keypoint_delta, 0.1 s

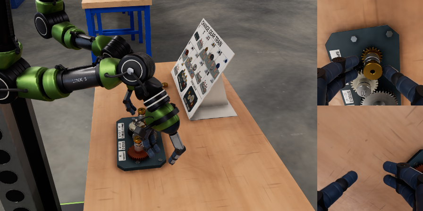R 0 538 614, 0 100 0, -79 0 61, 38, tips 0 -28 145, 12 27 146, -12 27 147. L -78 617 950, -1 100 0, 99 1 -11, 35, tips 0 27 146, 12 -25 147, -12 -26 147. Base. Camera 698, -1 53 85, 100 2 0

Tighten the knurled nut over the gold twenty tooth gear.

R500500500504500497497500502t500500500i500500500m500500500 L501500499502500530502502472t500500500i500500500m500500500 B500500500
